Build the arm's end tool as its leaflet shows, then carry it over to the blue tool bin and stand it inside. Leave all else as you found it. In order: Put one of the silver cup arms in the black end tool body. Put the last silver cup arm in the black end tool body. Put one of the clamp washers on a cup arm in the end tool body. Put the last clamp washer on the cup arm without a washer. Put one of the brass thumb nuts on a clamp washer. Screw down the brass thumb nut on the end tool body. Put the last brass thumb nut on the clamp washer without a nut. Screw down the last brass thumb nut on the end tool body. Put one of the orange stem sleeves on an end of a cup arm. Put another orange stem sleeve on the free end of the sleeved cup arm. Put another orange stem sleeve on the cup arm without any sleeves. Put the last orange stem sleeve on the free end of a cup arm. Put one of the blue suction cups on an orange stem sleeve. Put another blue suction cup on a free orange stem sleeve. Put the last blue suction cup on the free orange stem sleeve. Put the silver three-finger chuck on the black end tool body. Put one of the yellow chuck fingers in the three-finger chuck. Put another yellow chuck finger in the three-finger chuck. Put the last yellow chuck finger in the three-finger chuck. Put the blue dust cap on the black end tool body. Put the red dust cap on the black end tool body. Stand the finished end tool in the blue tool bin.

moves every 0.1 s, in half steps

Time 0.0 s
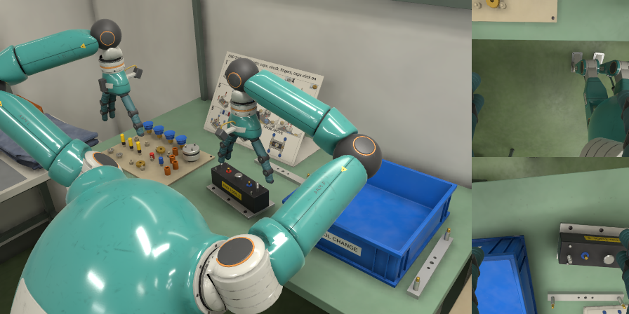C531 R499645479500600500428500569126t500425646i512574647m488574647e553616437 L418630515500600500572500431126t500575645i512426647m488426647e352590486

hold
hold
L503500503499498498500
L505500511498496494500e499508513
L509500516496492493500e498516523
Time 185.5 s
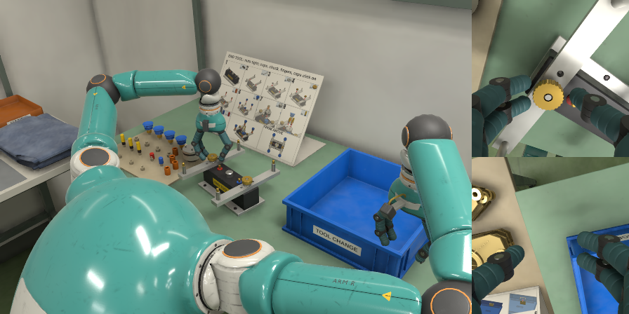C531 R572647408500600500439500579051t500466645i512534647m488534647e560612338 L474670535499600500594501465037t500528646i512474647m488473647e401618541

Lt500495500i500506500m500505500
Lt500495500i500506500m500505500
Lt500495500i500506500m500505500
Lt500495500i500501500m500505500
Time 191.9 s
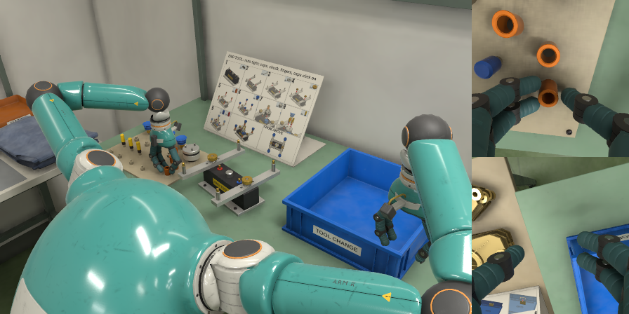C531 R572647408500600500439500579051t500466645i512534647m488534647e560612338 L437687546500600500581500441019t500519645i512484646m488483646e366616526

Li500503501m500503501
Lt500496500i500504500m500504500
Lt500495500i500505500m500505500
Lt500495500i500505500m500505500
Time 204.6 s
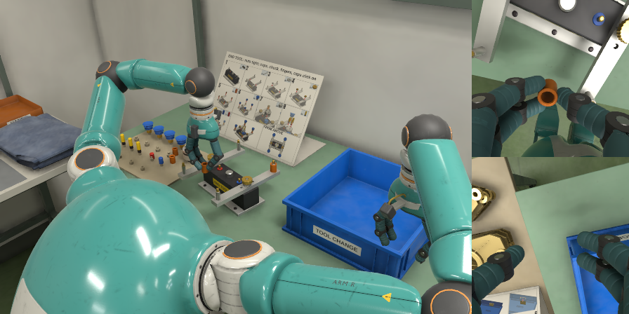C531 R572647408501600500439501579051t500466645i512534647m488534647e560612338 L473656499497600502584503445008t500513645i512487646m488489646e413608539

L537494430500530500500e581478485
L528500449500522500500e559488488
L516506469498514501500
L507510488
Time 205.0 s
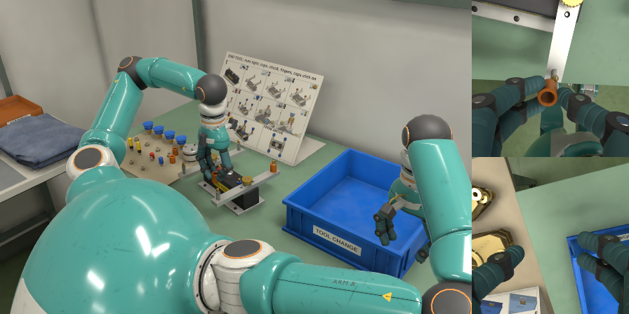C531 R572647408500600500439500579051t500466645i512534647m488534647e560612338 L479656487497600503573504431008t500513645i512487646m488489646e427605537

L502510499
hold
L500502500
hold
hold
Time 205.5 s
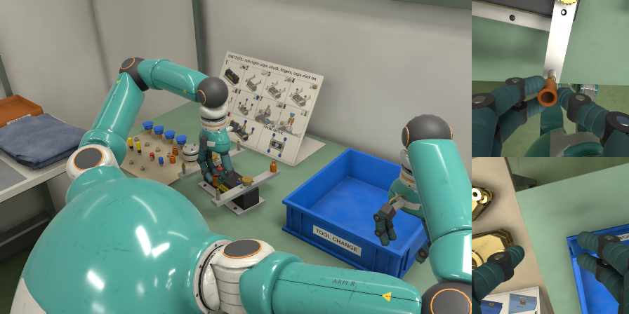C531 R572647408500600500439500579051t500466645i512534647m488534647e560612338 L480657487497600502572504431008t500513645i512487646m488489646e427606537

L501504498501500498500
L502508493
L501514496501502498500
L499520498
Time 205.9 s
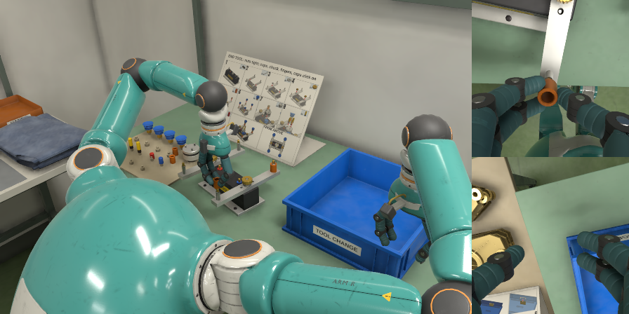C531 R572647408500600500439500579051t500466645i512534647m488534647e560612338 L480660486499600503572503431008t500513645i512487646m488489646e428606537

L498526501
L500530500
L500532500
L499532498
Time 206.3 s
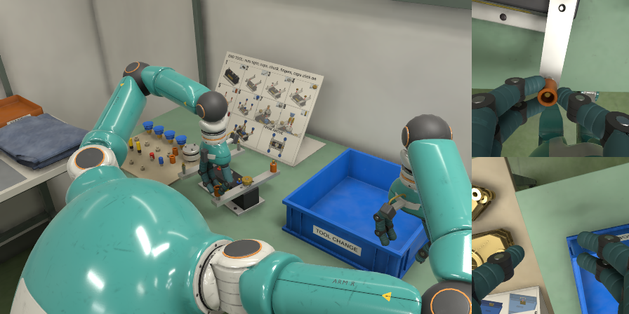C531 R572647408500600500439500579051t500466645i512534647m488534647e560612338 L480666486499600503572503431008t500513645i512487646m488489646e429609538

L498524499
L498514499
Li500510496m500505499
hold
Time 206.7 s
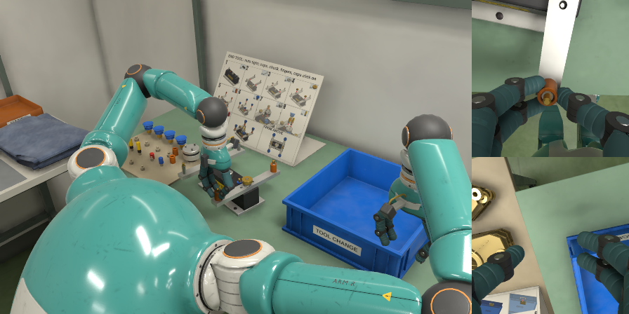C531 R572647408500600500439500579051t500466645i512534647m488534647e560612338 L480669486499600503572503431008t500513645i512487646m488489646e429611539

hold
Lt500495498i500505498m500503499
Lt500499500i500501500m500500499
Lt500502500i500499500m500498500
Lt500503500i500497500m500497500
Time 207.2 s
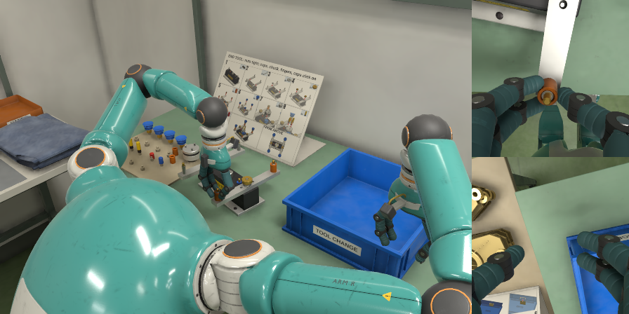C531 R572647408500600500439500579051t500466645i512534647m488534647e560612338 L480669486499600503572503431011t500515646i512485647m488488646e429611539

Lt500504500i500496500m500496500
L500500500t500505500i500495500m500494500
Lm500494500
Lt500503500
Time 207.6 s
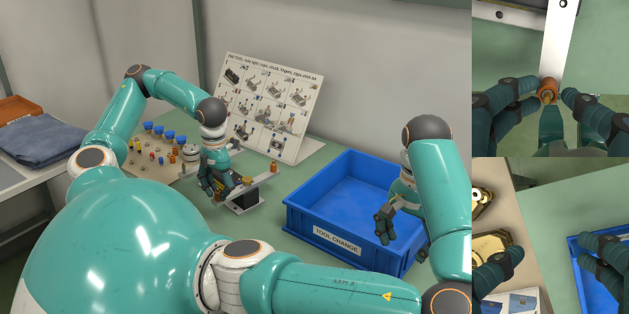C531 R572647408500600500439500579051t500466645i512534647m488534647e560612338 L480669486499600503572503431021t500520645i512480647m488482646e429611539

hold
hold
hold
hold
L500490500
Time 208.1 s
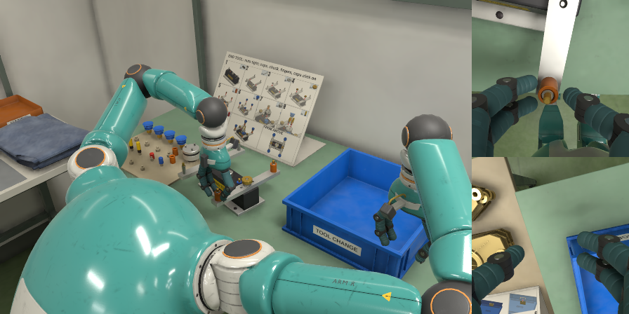C531 R572647408500600500439500579051t500466645i512534647m488534647e560612338 L480669486499600503572503431024t500521646i512480647m488480646e429611539

L501476502
L498456509500498500500
L491440519e471470493
L476446544500498500500
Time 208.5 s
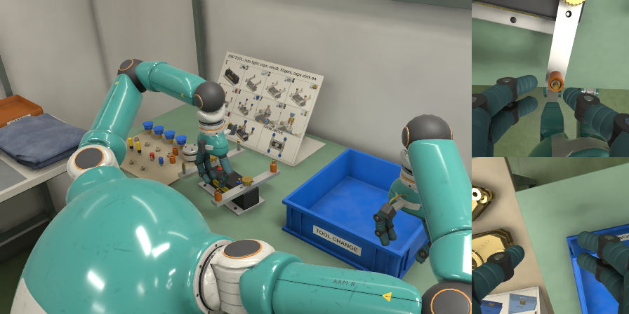C531 R572647408500600500439500579051t500466645i512534647m488534647e560612338 L478658489499600503573503431024t500521646i512480647m488480646e426607538

L461474577500496500500
L449498603498494501500
L446508614
L445510612500496500500e390516490
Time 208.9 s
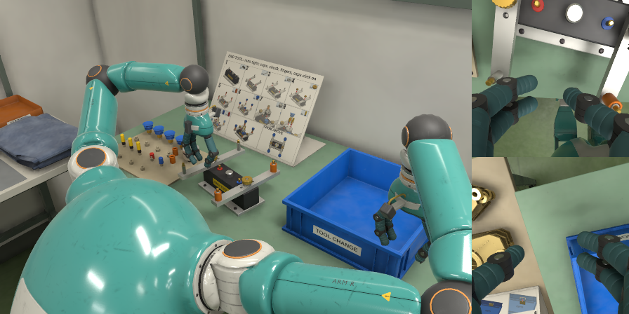C531 R572647408500600500439500579051t500466645i512534647m488534647e560612338 L467658512499600502575502434024t500521646i512480647m488480646e403611540

L443508604500494500500
L442508600500494500500
L442512600500496500500
L442516600500496500500
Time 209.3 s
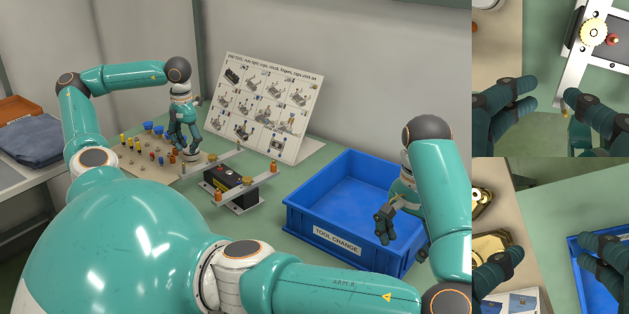C531 R572647408500600500439500579051t500466645i512534647m488534647e560612338 L455660534500600501577501437024t500521646i512480647m488480646e383613535

L445516602500496500500
L446516601500496500500
L446516601500494500500
L453534587
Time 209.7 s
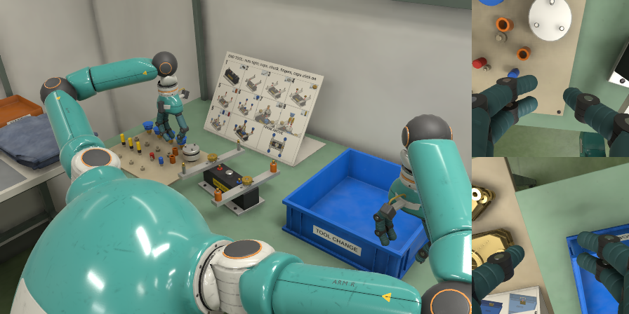C531 R572647408500600500439500579051t500466645i512534647m488534647e560612338 L443664556500600500580500440024t500521646i512480647m488480646e373615531

L464562568502496499500
L478576541
L490568517
L499550502
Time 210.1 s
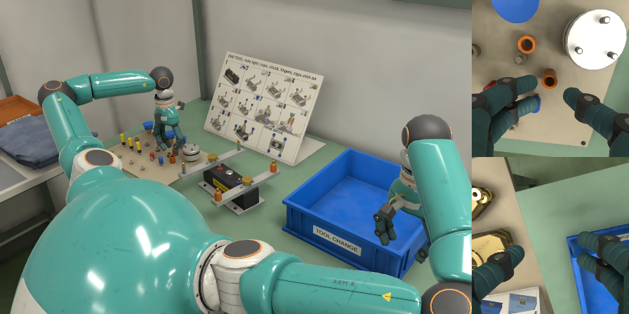C531 R572647408500600500439500579051t500466645i512534647m488534647e560612338 L438679563500600500581500441024t500521646i512480647m488480646e371617530

L502530499
L502514499
hold
hold
hold
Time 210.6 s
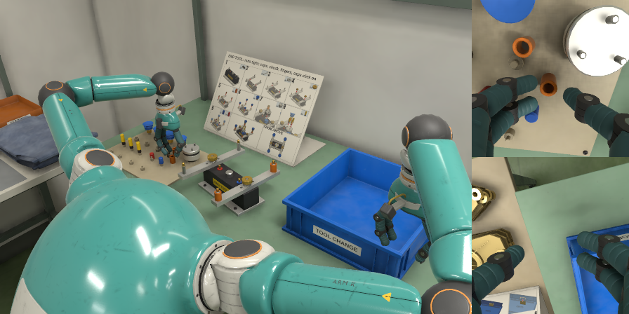C531 R572647408500600500439500579051t500466645i512534647m488534647e560612338 L439682563500600500581500441024t500521646i512480647m488480646e371618530

L500512500
L501524502498498501500
L500526500
L500518500500500500500
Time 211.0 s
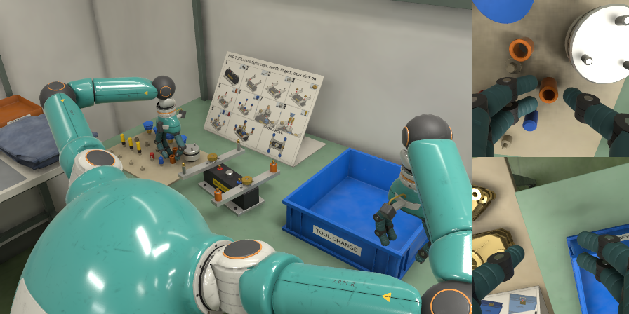C531 R572647408500600500439500579051t500466645i512534647m488534647e560612338 L439685563500600500581500441024t500521646i512480647m488480646e372618531

L499510498
hold
hold
hold
Lt500495500i500506499m500504500
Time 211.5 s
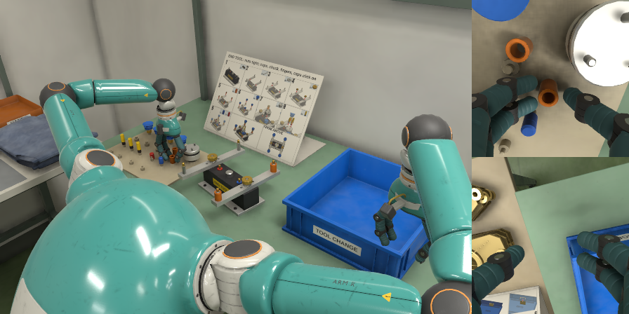C531 R572647408500600500439500579051t500466645i512534647m488534647e560612338 L439687563500600500581500441024t500521646i512480647m488480646e372619531

hold
Lt500495500i500506500m500504500
Lt500495500i500505500m500504500
Lt500495500i500505500m500504500
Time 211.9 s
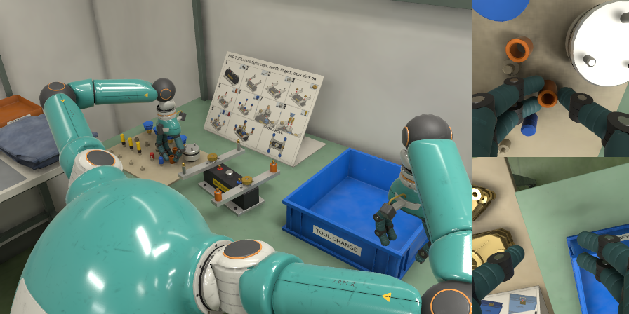C531 R572647408500600500439500579051t500466645i512534647m488534647e560612338 L439687563500600500581500441012t500515646i512486647m488485646e372619531

Lt500497500i500505500m500504500
Lt500497498i500502499m500501499
Lt500493497i500504498m500504498
Lt500489495i500507497m500507497
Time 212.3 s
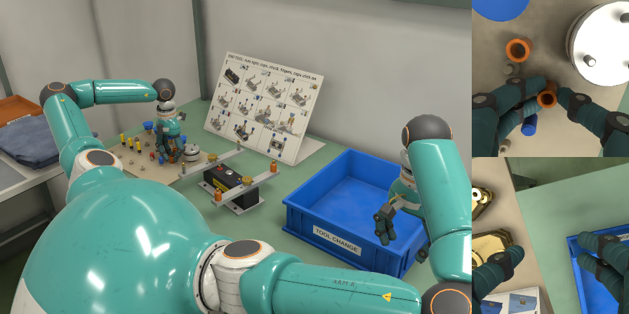C531 R572647408500600500439500579051t500466645i512534647m488534647e560612338 L439687563500600500581500441009t500513645i512488647m488486646e372619531

Li500508497m500508497
Lt500490496m500509497
hold
L498498501
L498494501
